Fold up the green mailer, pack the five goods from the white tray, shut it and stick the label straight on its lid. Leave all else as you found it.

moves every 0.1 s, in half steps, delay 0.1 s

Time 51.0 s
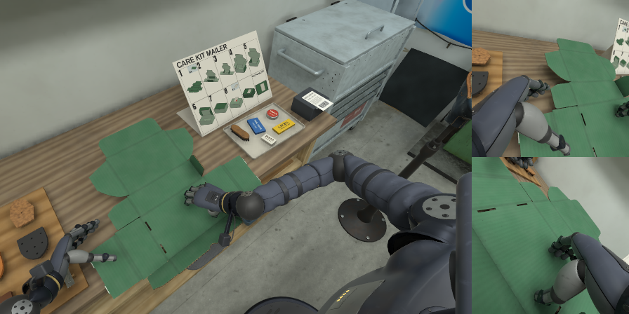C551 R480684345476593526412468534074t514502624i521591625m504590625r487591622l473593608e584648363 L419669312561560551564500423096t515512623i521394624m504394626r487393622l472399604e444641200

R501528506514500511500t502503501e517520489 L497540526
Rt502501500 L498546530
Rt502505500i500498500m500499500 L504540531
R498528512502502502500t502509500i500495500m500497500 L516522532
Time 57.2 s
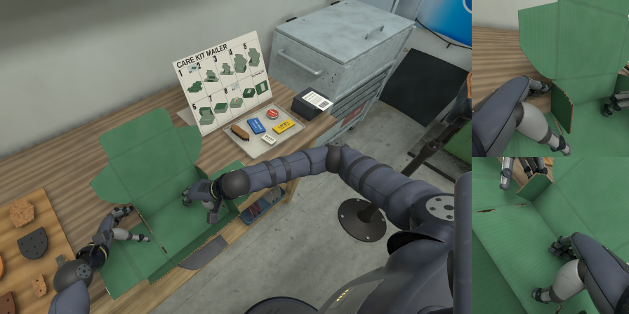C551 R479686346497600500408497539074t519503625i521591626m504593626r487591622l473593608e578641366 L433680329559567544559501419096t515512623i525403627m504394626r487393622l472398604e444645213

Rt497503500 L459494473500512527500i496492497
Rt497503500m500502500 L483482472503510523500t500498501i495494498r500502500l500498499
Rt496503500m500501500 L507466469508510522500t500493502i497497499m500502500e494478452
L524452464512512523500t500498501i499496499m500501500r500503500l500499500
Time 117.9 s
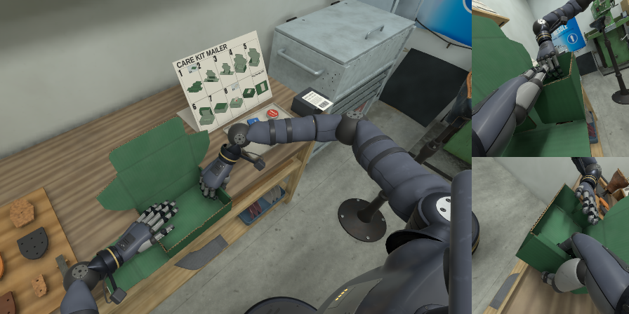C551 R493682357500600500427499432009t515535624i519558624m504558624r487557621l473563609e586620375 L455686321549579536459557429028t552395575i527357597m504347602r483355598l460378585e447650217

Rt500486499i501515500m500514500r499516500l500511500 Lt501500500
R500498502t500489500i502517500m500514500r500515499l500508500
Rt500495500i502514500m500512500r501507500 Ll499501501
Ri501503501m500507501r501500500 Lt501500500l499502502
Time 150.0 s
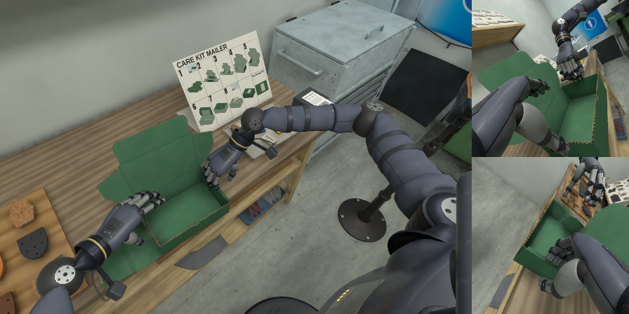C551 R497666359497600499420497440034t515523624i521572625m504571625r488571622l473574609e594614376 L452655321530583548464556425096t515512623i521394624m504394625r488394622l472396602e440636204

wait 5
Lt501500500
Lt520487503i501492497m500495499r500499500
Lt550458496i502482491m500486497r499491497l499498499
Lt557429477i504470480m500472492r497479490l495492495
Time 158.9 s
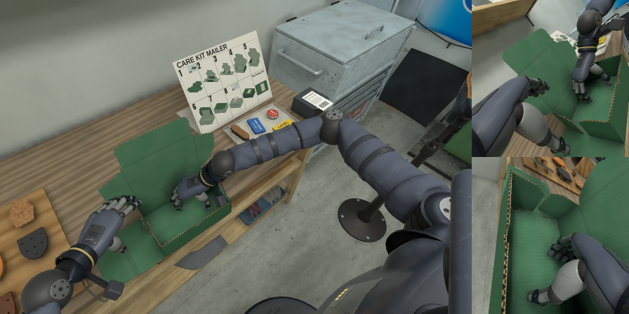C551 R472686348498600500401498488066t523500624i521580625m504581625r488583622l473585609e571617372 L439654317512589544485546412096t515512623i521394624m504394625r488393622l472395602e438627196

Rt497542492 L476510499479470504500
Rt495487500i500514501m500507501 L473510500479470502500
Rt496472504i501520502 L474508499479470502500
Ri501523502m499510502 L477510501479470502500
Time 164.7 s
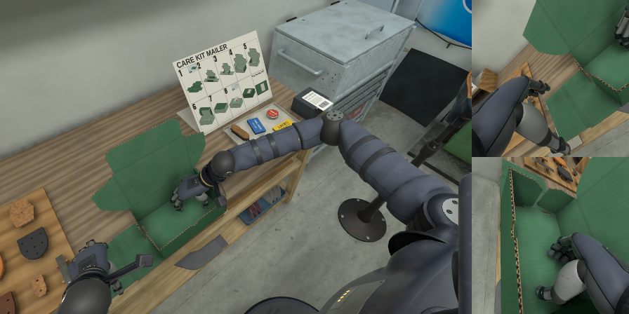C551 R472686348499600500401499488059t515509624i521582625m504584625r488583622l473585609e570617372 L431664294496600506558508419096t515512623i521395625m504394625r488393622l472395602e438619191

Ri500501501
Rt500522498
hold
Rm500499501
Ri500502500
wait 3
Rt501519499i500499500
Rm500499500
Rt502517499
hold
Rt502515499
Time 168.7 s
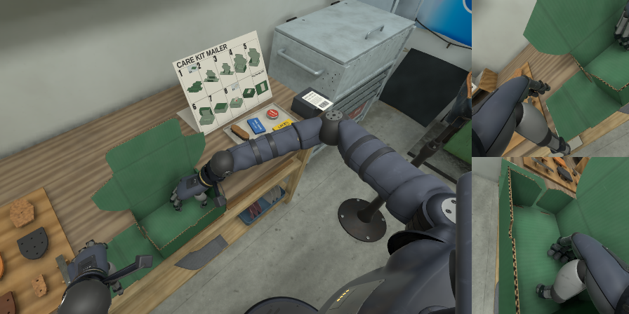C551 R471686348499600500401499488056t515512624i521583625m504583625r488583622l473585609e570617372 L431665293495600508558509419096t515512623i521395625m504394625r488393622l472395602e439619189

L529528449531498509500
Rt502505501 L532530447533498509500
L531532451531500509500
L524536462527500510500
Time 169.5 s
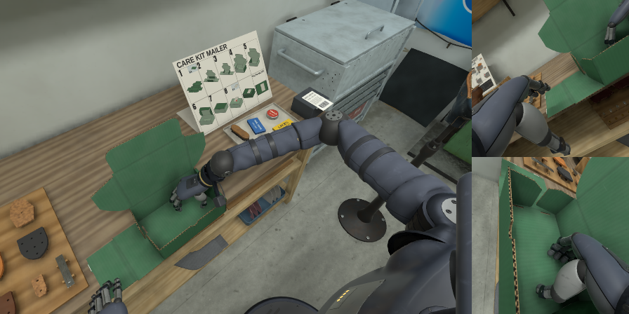C551 R471686348499600500401499488057t515512624i521583625m504583625r488583622l473585609e570617372 L441678276478586546554550432096t515512623i521396625m504394625r488393622l472395602e450614167

L499566487525500526500e501556516
L499568485525500526500
L499566487527502526500
Rt502504500 L501564486524502523500
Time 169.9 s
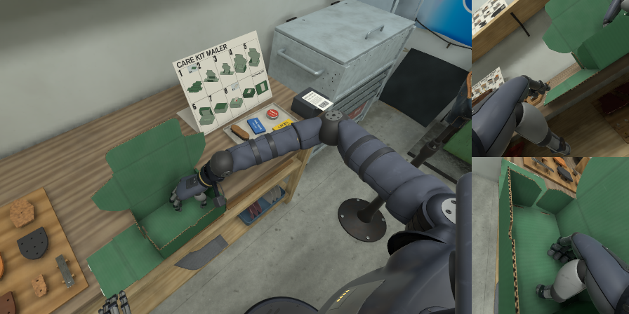C551 R471686348499600500401499488057t515511625i521583625m504583625r488583622l473585609e570617371 L441691272463570561541571443096t515512623i521396625m504394625r488393622l472395602e451625170

L500550492519500518500
L499536496512500513500
Rm500501500 L498518500505500507500
Rt502504501
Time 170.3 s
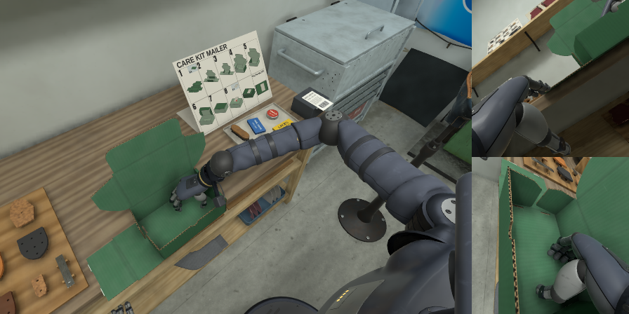C551 R471686348499600500401499488057t515511624i521583625m504582625r488583622l473585609e570617371 L442702270455554571530584455096t515512623i521396625m504394625r488393622l472395602e454638174

hold
Rt502503501i500499500
hold
hold
hold
L499502504
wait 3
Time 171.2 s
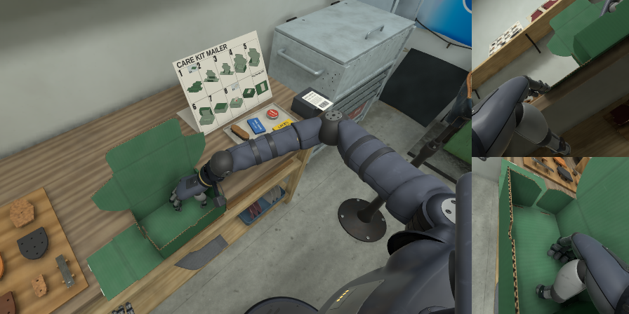C551 R471686348499600500401499488057t515511624i521582625m504583625r488583622l473585609e570617371 L442702270454553571529585455096t515512623i521396625m504394625r488393622l472395602e454639174

hold
hold
hold
hold
hold
Rt502502500
hold
hold
Ri500501500
Rt502503501
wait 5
Rt502502501m499499500
hold
Rm500499501
hold
Rt502502501m501500500
Rm500501500
Rm500501500
hold
hold
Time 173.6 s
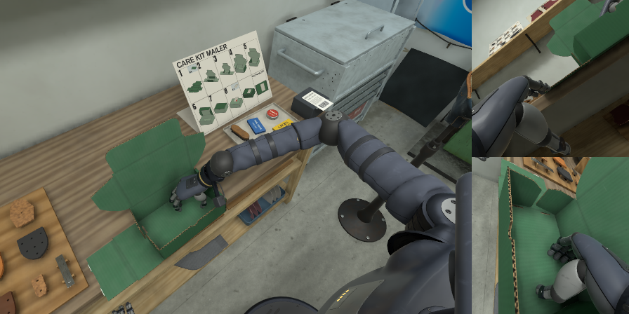C551 R471686348499600500401499488057t515511625i521583625m504583625r488583622l473585609e570617371 L442702270454553571529585455096t515512623i521396625m504394625r488393622l472395602e454639174

hold
hold
Rm500501500
hold
hold
hold
Rt502502501
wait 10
L497506504
L492520511
L484534519
L475530530500502498500
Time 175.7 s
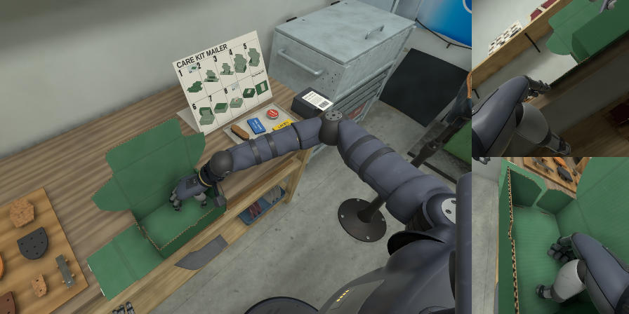C551 R471686348499600500401499488057t515511625i521583625m504583625r488583622l473585609e570617371 L441705271454553571529585455096t515512623i521396625m504394625r488393622l472395602e454640175

L470520535
L466508536
Rt502502500 L465498531
L466486517
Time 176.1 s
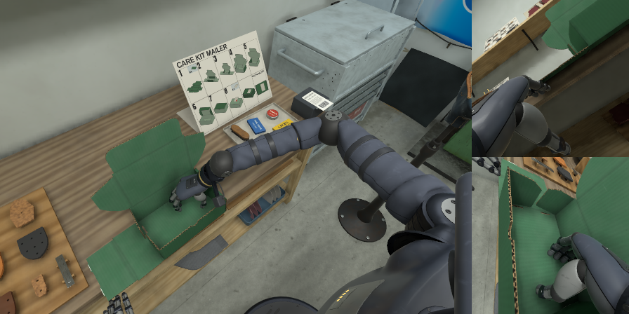C551 R471686348499600500401499488057t515511625i521583625m504583625r488583622l473585609e569617371 L434708278455553572529585455096t515512623i521396625m504394625r488393622l472395602e454645179

L471474500
L480454496500504500500
L492438500500508498500
Rm500499500 L502432511501510496500
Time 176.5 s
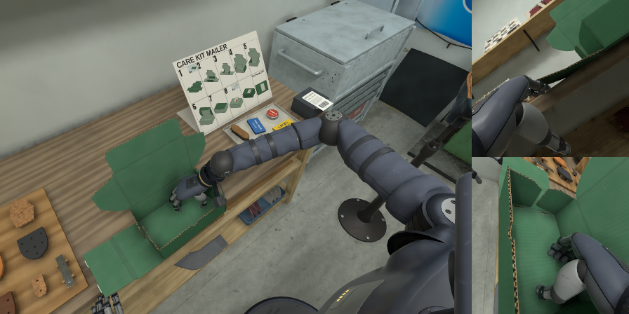C551 R471686348499600500401499488058t515511624i521583625m504583625r488583622l473585609e570617371 L430700278457553573528585455096t515512623i521396625m504394625r488393622l472395602e452640178

Ri500499500 L508432518503512495500
L515434524503514495500
L523436527503516495500
L529442535501514494500i500498499
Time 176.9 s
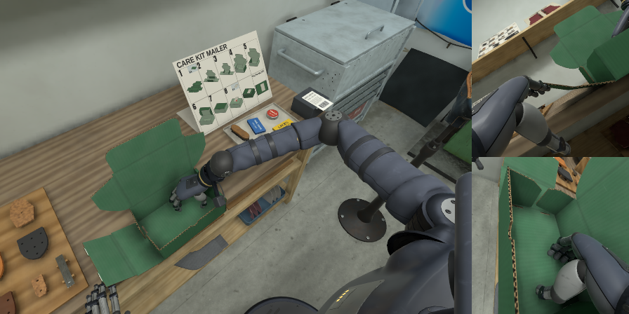C551 R471686348499600500401499488058t515510624i521583625m504583625r488583622l473585609e570617371 L433684281466553577527585454096t515512623i521396625m504394625r488393622l472395602e450630173

L535448538502510492500i500497499
L540454541500508490500i501496499
L544460544498504489500i501495498e492498511
Rt501503501 L549468547496494489500
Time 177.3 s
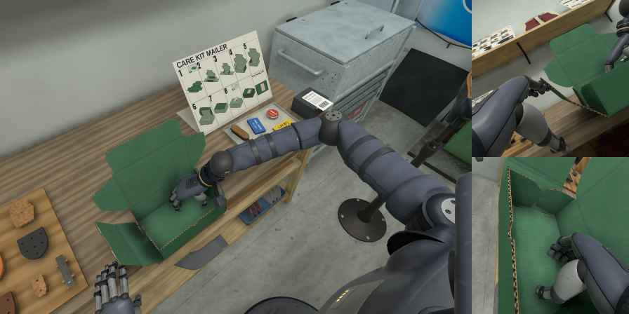C551 R471686348499600500401499488058t515510624i521583625m504583625r488583622l473585609e570617371 L442673289475555580529583452096t515512623i521396625m504394625r488393622l472395602e449626172

L553474548496486491500i501496498
L551482548497478493500i501495498
L545488546498470498500r500501500l500501501
Rt502503501 L535494546498474500500
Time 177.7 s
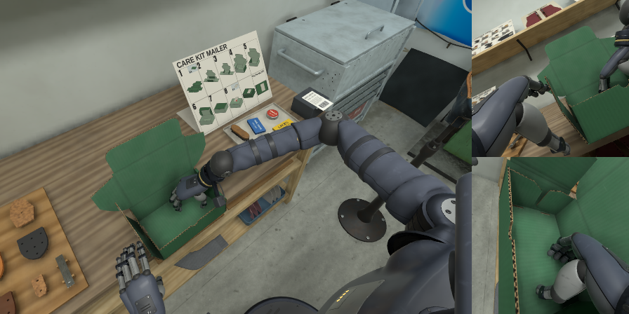C551 R471686348499600500401499488057t515511624i521582625m504583625r488583622l473585609e570617371 L453667299468558575540580456096t515512623i521396625m504394625r488393622l472395602e448634179

L525498546498482500500t500498501i501496499m500501500r500502500e507558565
L508500549500498500500
L495502552498512500500i501498499m500502500l500501501
L488504547493524494500i501501500
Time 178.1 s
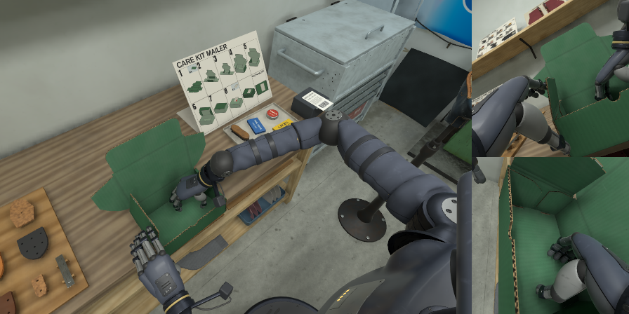C551 R471686348499600500401499488056t515511624i521582625m504582625r488583622l473585609e570617371 L458666308462558572544580459096t515511623i521392623m504395625r488395622l472396603e449646192

Rt502502501 L486506538488530491500i501503501r500501500
L488508530482530488500i501505502
Rm500501500 L490508527479528485500i501506502
L491508525477524485500
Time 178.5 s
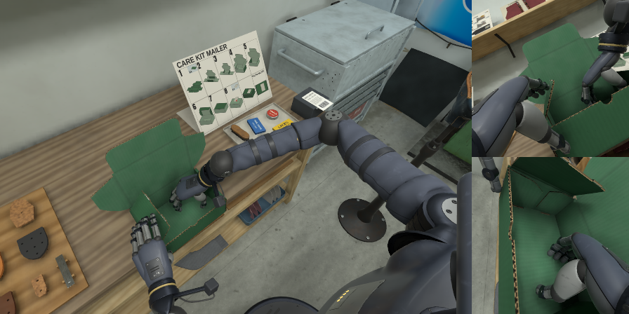C551 R471686348499600500401499488057t515511625i521582625m504582625r488583622l473585609e569617371 L456667315482567572539572442096t515510624i521394624m504396625r488396622l472397603e445640193

L491510523475522484500
L492510521471518484500
L492510519469514483500t500499500
L494510519466512485500e469434540
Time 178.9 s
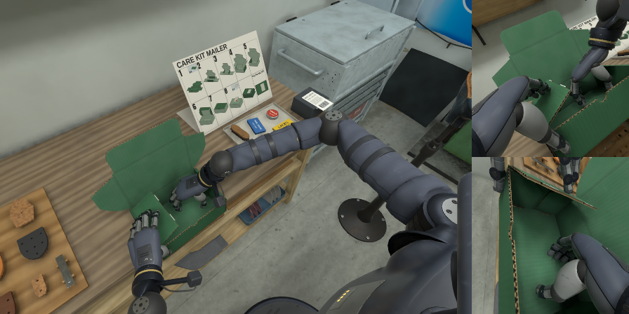C551 R471686348499600500401499488057t515511625i521582625m504583625r488583622l473585609e569617371 L456669319500581559536555424096t515511623i522398625m504396625r488396622l472397603e440630196

L494512519464510484500e471430549
L492512517464506484500t500498501i499501500e478434548
L493514513466504485500i499499500m500501500e484440548
L494512509472504488500
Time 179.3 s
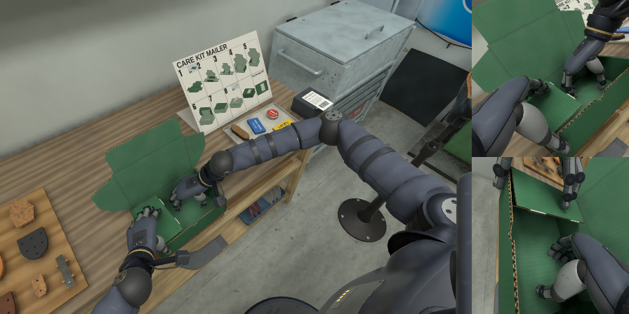C551 R471686348499600500401499488057t515511625i521582625m504583625r488583622l473585609e569617371 L456671320513592537536531412096t515512623i521399625m504396625r488396622l472397603e434617206

L494512509477502491500t500496501i500498500
R505538503t503501500 L494512507485500495500t499495501
hold
Lr498503501
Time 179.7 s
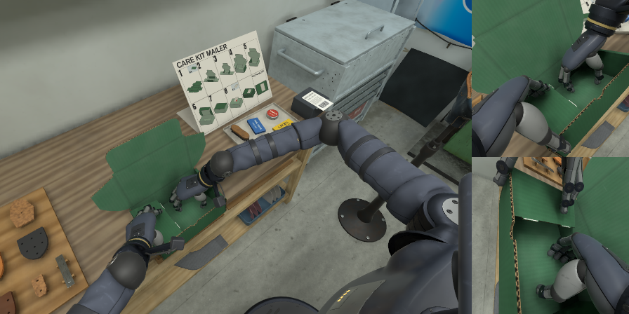C551 R471686348499600500401499488057t515511624i521582625m504583625r488583622l473585609e569617371 L456671321517595526535518408096t516510623i521396625m504396625r489394621l472397603e432609212

hold
Ri500501500 Lt498497501
Lr498504501
Lt498497500
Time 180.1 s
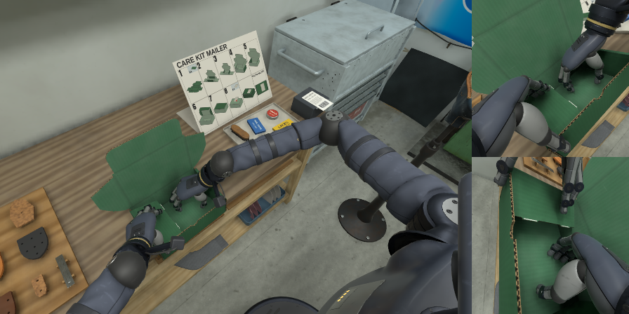C551 R471686348499600500401499488057t515511624i521583625m504583625r488583622l473585609e570617371 L456671321517595525535518408096t516510623i521396625m504396625r488394621l472397603e432609212

L495510503
Rt503500501
Rm500499500 L499510496498504500500t499497500
L501510488500512502500t499496500r498505501
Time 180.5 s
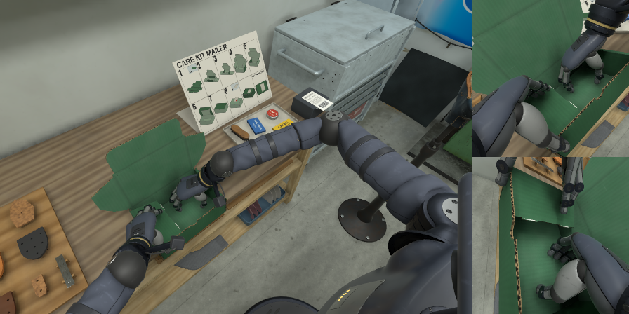C551 R471686348499600500401499488057t515511624i521583625m504583625r488583622l473585609e570617371 L456671321517595525535518408096t515508623i521396625m504396625r487394621l472397603e432608212

L505512477499520506500t499499500i500499500m500499500r499504501l500499500
L509512469498528508500t500501501i500501500m500501500r499507501l500501500
L508512471498532508500t501505500i500499499m500498500r500504502l500499500
L503512476498530508500t501502500i500501500m500501500r500507502l499500500
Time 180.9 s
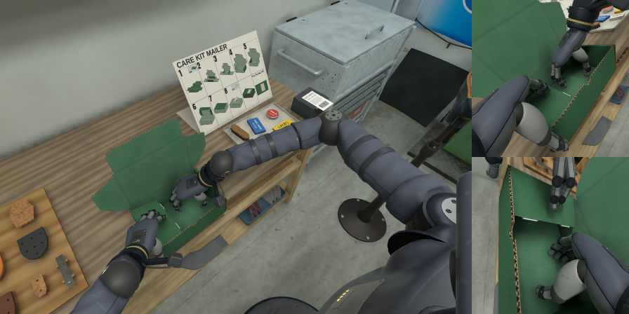C551 R471686348499600500401499488057t515511624i521583625m504583625r488583622l473585609e570617371 L457672315516596523517520404096t514508624i521397625m504396625r486395621l472399604e433606208

L497512485497526505500t500503499i500498499m500498500r500504502l500497498
L491510494495524503500i500498500l500498499
L488510499497524504500t500500501i500500501m500501500r501506501l501500500e501458525
Rm500501500 L485510501497524505500t500501500i500499500m500499500r501504501l500499500
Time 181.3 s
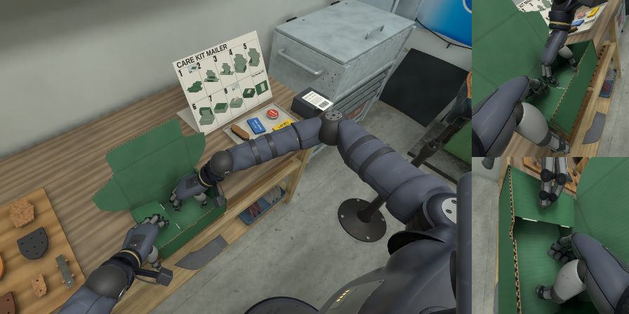C551 R471686348499600500401499488057t515511624i521583625m504582625r488583622l473585609e570617371 L456672312515597520496520402096t515511623i521395624m504395625r486394622l472396602e433596209

L486510499497526505500m500499500
L488510499497528505500t500499500i500501500m500501500r501504501l500501500
Rt502500501 L487512503497532505500
L486512509497534505500t500495501i500504501m500505500r500506500l500503502
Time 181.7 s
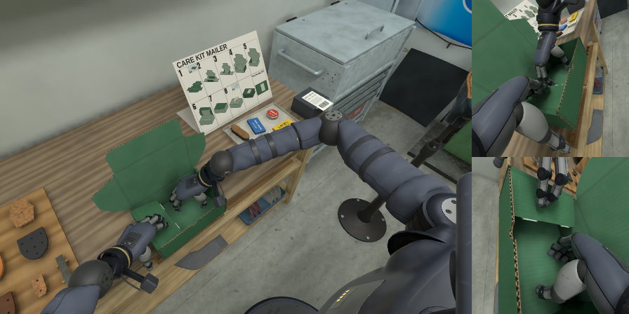C551 R471686348499600500401499488058t515511624i521583625m504583625r488583622l473585609e570617371 L453673312513598517476519405096t515510623i521396625m504395625r487396622l473399604e433599209

L488516516498534508500i500504501m500501500
L489518522498536508500t500489502i500507501m500502500r500506500l499502501
L488518526498536508500t500483503i500509502m500504501r500502500l500503501
L488520526496536509500t500492502i500503501m500502501l500502501
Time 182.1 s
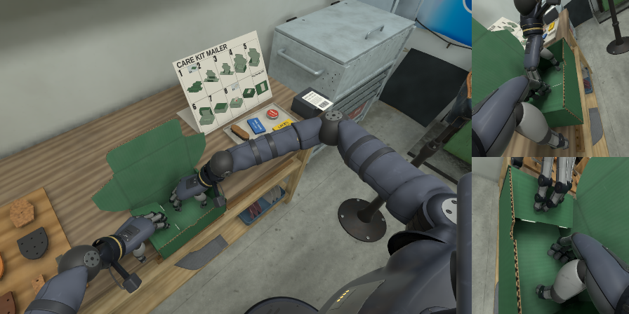C551 R471686348499600500401499488057t515511624i521583625m504583625r488583622l473585609e570617371 L451674315511598514451518415086t515502625i521403626m504398625r488402622l472402606e432607213

L491522525492534509500t500498500i500501500m500501500r500501500l500501501e502510558
L495524523490532508500e504506560
Rt503501501 L495524522490530510500e506506557
L492524517490524508500i500502500m500501500r500501500e508508551
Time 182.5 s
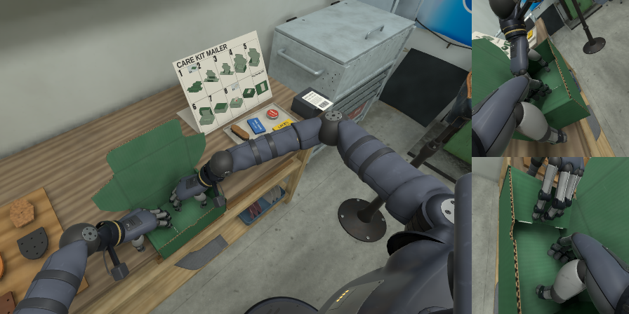C551 R471686348499600500401499488058t515511624i521583625m504583625r488583622l473585609e570617371 L449678319507599508430510430079t515496626i521403626m504400625r488403622l472405607e433610225

L488522510493508505500t500499500i500503500l500499500e504504528
L485520503498496502500l499500500
L482514496506494493500m500501500r500501500l500501500
Rt502500501 L481510492511498486500m500501500
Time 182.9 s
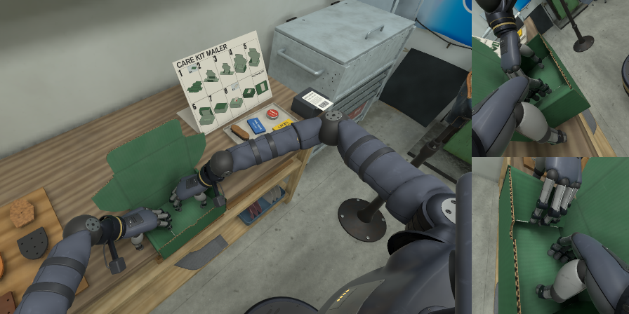C551 R471686348499600500401499488057t515511625i521583625m504583625r488583622l473585609e569617371 L448681320505600505426507433078t515496626i522404626m504401625r488404622l472405607e434612231

L483508492511500486500t500499500i499504501
L487506495508500489500m500501500r500501500
hold
hold
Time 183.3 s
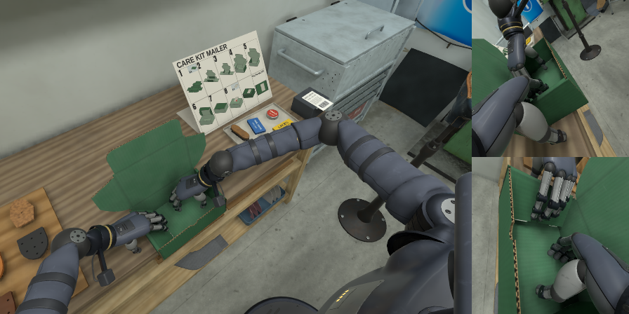C551 R471686348499600500401499488058t515511625i521583625m504583625r488583622l473585609e570617371 L445682318514598512427518434077t515495626i521403626m504402625r488404621l472406607e434617226

L497504504500500500500r500501500
hold
Lr500501500
hold
Lr500501500
hold
Lr500501500
hold
Rt502500500 Lr500502500
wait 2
Li500503500
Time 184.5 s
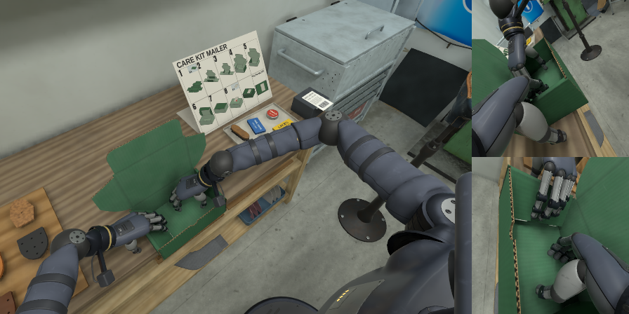C551 R471686348499600500401499488058t515511624i521583625m504583625r488583622l473585609e569617371 L445682318514598513427519434076t515495626i521404626m504402625r488406621l472406607e434617226

hold
Lr500502500
Ri500499500 Lm500501500
Rt502501501
Lt500499499
Li500503500l500500501
Li500504500m500501500l500501501
Lt500498500i500506500m500503500l500503501
Lt500497500m500503500l500503501
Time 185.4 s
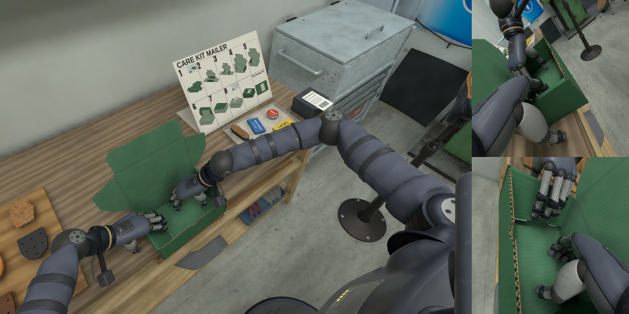C551 R471686348499600500401499488057t515511624i521583625m504583625r488583622l473585609e570617371 L445682319514598513427518434074t515494625i521406625m504403625r488407621l472407608e434617226

Lt500496500i500506501m500503500r500502500l500502501
Ri500501500 Li500506501m500503500l500502501
Lt500497500r500502500l500503501
Rt501501501 Li500506500m500503500
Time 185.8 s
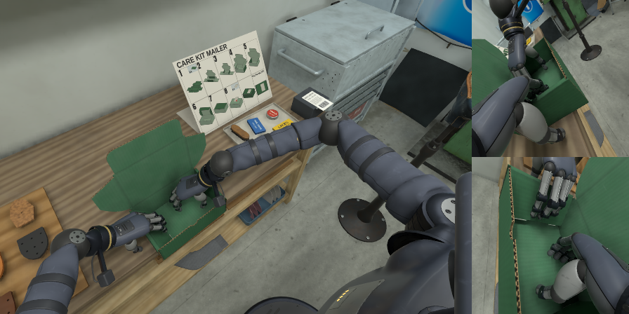C551 R471686348499600500401499488057t515511624i521583625m504583625r488583622l473585609e570617371 L445682319514598513427519434067t515490625i521409626m504407625r488409621l472410609e434617226

Lt500498500i500506500r500502500l500502500
Ri500499500 Lt500498500i500506500m500502500
Lt500497500i500506500m500503500l500502500
Lt500497499i500506500r500501500l500502500
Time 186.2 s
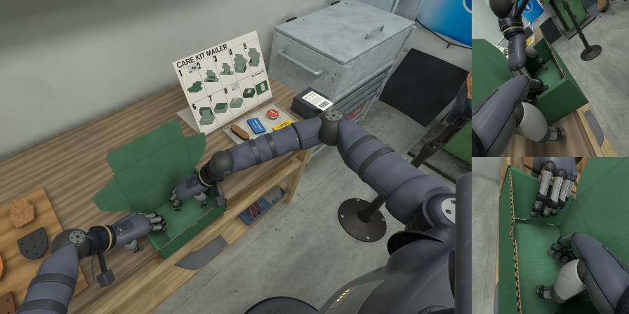C551 R471686348499600500401499488057t515511624i521583625m504583625r488583622l473585609e570617371 L445682318514598513427518434062t515488625i521411626m504410625r488411621l472413609e434617226

Lt500497499i500506500m500503500l500502500
Lt500497500i500507500m500504500r500501500l500503500
Lt500496500i500508500m500504500r500502500l500503500
Lt500495500i500508500m500504500l500503500
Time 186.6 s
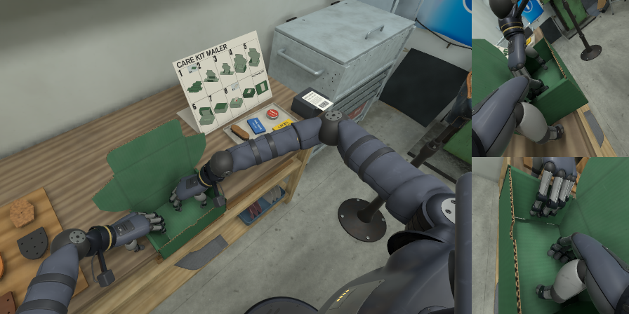C551 R471686348499600500401499488057t515511624i521582625m504583625r488583622l473585609e570617371 L445682318514598513427518434054t515484624i521414626m504413625r488412621l472417609e434617226

Rt502500501 Lt500494499i500509499m500504499l500503500
Lt500493498i500510499m500505499r499502500l500503500
Lt500492498i500510499m500505499l500504500
Lt500492499i499510499m500505500r500502500l500504500
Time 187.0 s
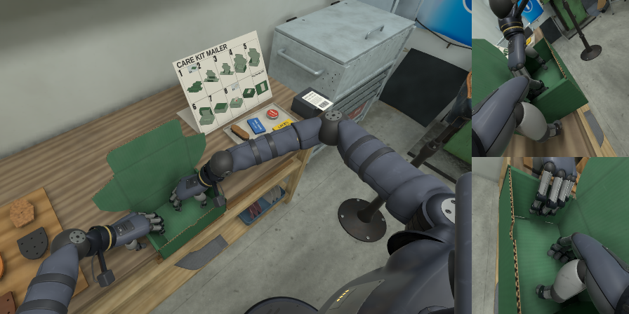C551 R471686348499600500401499488057t515511625i521582625m504583625r488583622l473585609e569617371 L445682318514598513427518434041t515476623i521420625m504419625r487414621l472421609e434617226

Lt501492499i499510499m500505500r500502500l500504500
Lt501493499i500510499m500505500r500502500l500503500
L495502503t501493499i500510499m500505500r500502500l500504500
Lt500492498i500511498m500505499r500503500l500504500
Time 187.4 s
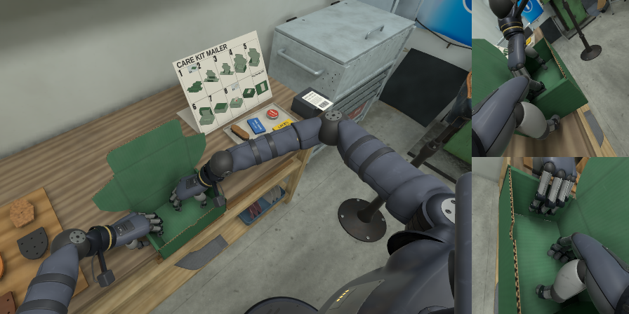C551 R471686348499600500401499488057t515511625i521582625m504583625r488583622l473585609e569617371 L445682318514598513427518434025t516466622i521428625m505425624r487417621l472425609e434617226

Lt500492498i500511498m500505499l500504500
Lt500492498i500512498m500505500r500503500l500504500
Lt501491497i499513498m500505500r500503500
Lt501489496i499514497m500506499r500503500l500503500
Lt501486495i499515496m500506498r500503500
Lt501485494i500516496m500507498r500503500
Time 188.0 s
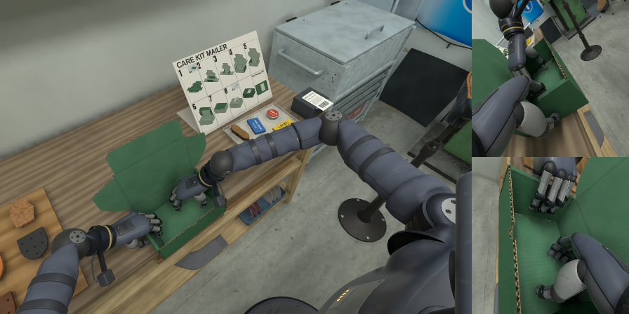C551 R471686348499600500401499488057t515511625i521582625m504583625r488583622l473585609e569617371 L446682319514598513427519434019t516464622i521430626m504429625r487422621l472431610e434617226

Rt502500500 Lt501484494r500503500
L494500501t502483493i499516495r500503500
L492494498t502481492i499517495m500507498r500503500l501502500
L492492498t502481492i499518495r500503500
